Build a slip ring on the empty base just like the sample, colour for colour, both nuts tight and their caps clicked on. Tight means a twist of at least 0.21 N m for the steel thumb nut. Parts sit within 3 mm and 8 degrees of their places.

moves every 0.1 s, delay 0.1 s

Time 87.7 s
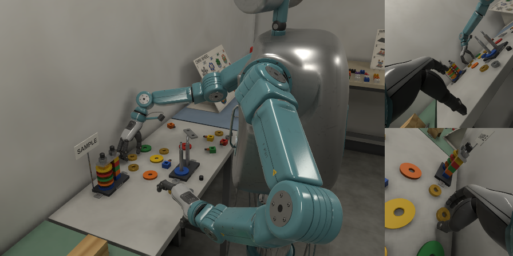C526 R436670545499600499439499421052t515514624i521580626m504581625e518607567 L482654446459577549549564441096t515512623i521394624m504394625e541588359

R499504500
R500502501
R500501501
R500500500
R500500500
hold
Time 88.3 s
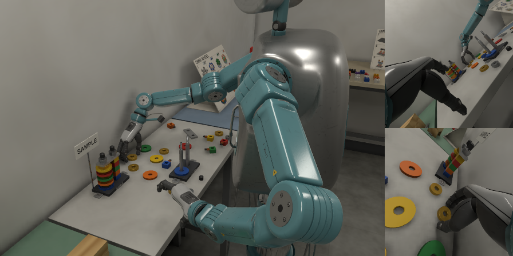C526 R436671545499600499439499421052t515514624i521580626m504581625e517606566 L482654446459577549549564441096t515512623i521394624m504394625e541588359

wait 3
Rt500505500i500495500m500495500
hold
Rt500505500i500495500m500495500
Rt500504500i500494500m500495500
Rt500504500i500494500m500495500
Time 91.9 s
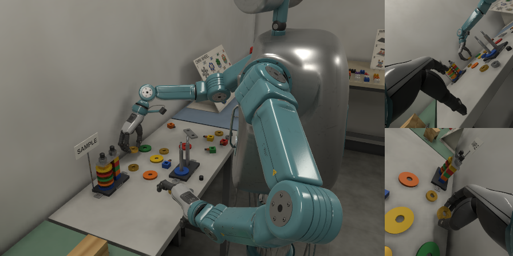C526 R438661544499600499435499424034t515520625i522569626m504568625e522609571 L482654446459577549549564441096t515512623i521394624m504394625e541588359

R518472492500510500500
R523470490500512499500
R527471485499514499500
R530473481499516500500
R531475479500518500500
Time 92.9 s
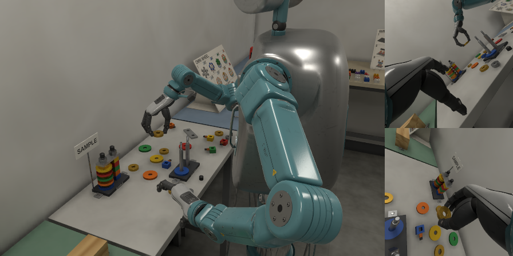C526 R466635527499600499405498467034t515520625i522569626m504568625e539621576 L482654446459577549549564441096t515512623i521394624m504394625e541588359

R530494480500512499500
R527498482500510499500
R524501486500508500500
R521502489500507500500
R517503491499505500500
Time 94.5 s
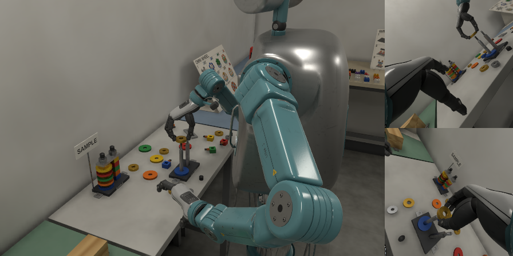C526 R486635516499600500400498492034t515520625i521569626m504568625e547629566 L482654446459577549549564441096t515512623i521394624m504394625e541588359

R500502499
R499502499
R499504500
R499505500
R500505500
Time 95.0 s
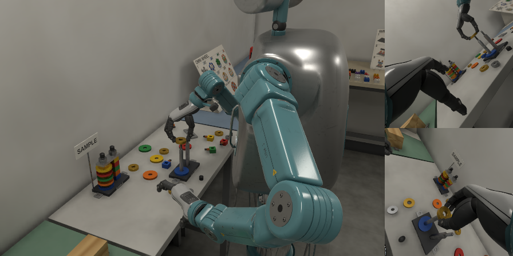C526 R486636516499600500400499492034t515520625i521569626m504568625e547629566 L482654446459577549549564441096t515512623i521394624m504394625e541588359

R500505500
R500505501
R500505501
R500505500
R500505500
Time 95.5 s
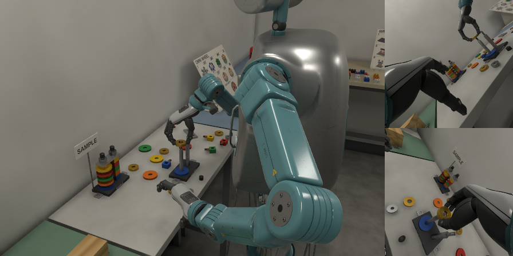C526 R485639516498600500400498492034t515520625i521569626m504568625e549629567 L482654446459577549549564441096t515512623i521394624m504394625e541588359

R500505499
R500506499
R500506500
R499506501
R499505500
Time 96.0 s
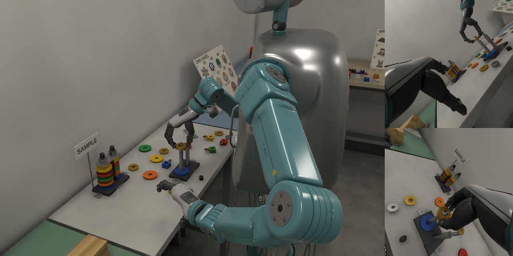C526 R485642516499600500400499492034t515520625i521569626m504568625e551630567 L482654446459577549549564441096t515512623i521394624m504394625e541588359

R500505500
R500506500
R500506501
R499506501
R499498500
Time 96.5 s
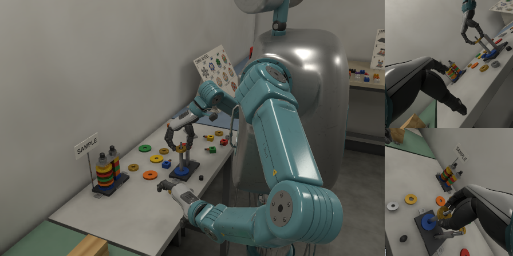C526 R486645516499600500400499492034t515520625i521568625m504568625e553630568 L482654446459577549549564441096t515512623i521394624m504394625e541588359

hold
hold
hold
hold
hold
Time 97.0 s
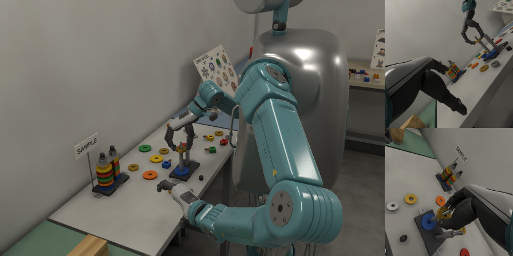C526 R485645516499600500400499492034t515519625i521568625m504568625e552630568 L482654446459577549549564441096t515512623i521394624m504394625e541588359

hold
R500500500
R500502500
R500504500
R501505500
R501505500
R501506500
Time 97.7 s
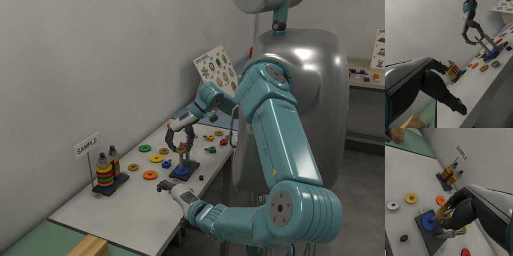C526 R486646516498600499400498492034t515520625i521568625m504568625e553631568 L482654446459577549549564441096t515512623i521394624m504394625e541588359

R501506500
R500505500
R500506500500500499500
R500506499
R500505500
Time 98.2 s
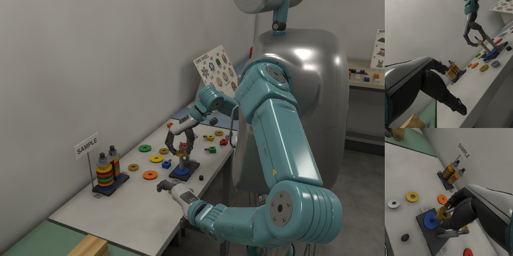C526 R486650516499600500400499492034t515520625i521568625m504568625e555631568 L482654446459577549549564441096t515512623i521394624m504394625e541588359

R500505500
R501505500
R501505500
R501506501
R500506500
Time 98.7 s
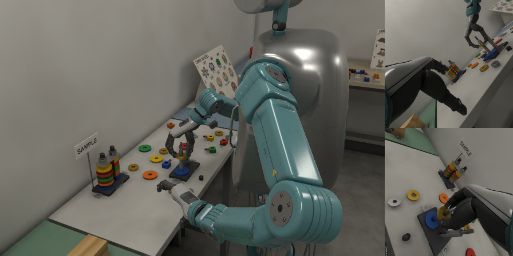C526 R486652516499600500400499492034t515520625i521569625m504568625e556631568 L482654446459577549549564441096t515512623i521394624m504394625e541588359

R501505500
R501505499
R500506500
R500505500
hold
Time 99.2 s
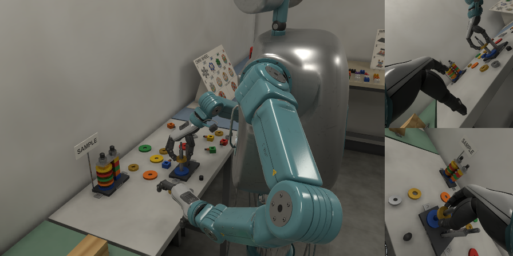C526 R486655516499600500400499492034t515520625i521569625m504568625e558631569 L482654446459577549549564441096t515512623i521394624m504394625e541588359

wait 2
Rt501505499i500496499m500499500
Rt499500500i500499500m500499500
Rt500499500i500501500m500501500
Rt500498500i500502500m500502500
Rt500498500i500502500m500503500
Rt500496500i500506500m500506500
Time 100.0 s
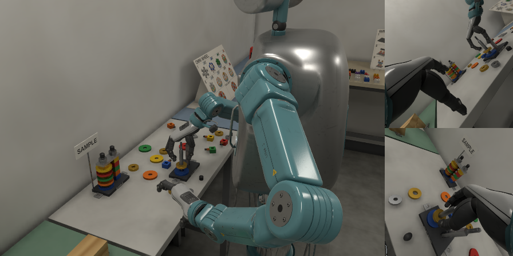C526 R486656516499600500400499492037t515519625i521571626m504570625e558632569 L482654446459577549549564441096t515512623i521394624m504394625e541588359

Rt500496500i500507500m500508500
hold
Rt501499500
hold
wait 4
R500495499
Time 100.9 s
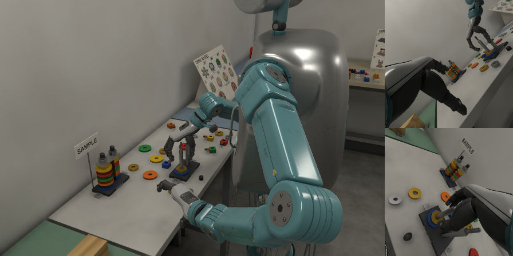C526 R486655516499600500400499492049t515515625i521578626m504578625e558632569 L482654446459577549549564441096t515512623i521394624m504394625e541588359

R500489499
R499480499
R499473499
R500465499
R501461500
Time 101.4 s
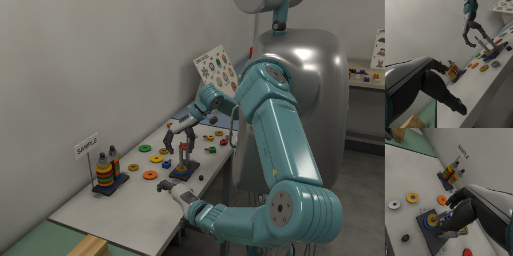C526 R486646515499600499400499492049t515515625i521578626m504578625e554631567 L482654446459577549549564441096t515512623i521394624m504394625e541588359

R500464502500495500500e477491501
R499471504500490500500
R498483507500486500500
R497494508500484500500
R497499508501482500500
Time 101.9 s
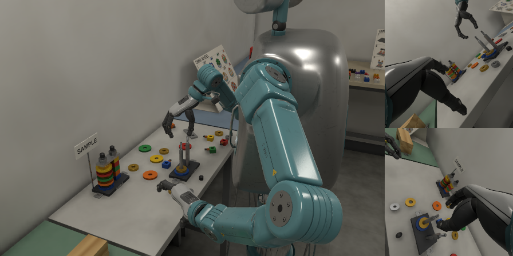C526 R485632517499600499403499477049t515515625i521578626m504578625e545627569 L482654446459577549549564441096t515512623i521394624m504394625e541588359

R497499508501482499500
R496498508500482499500
R496499508499481500500
R497499507500481500500
R497499506500482500500
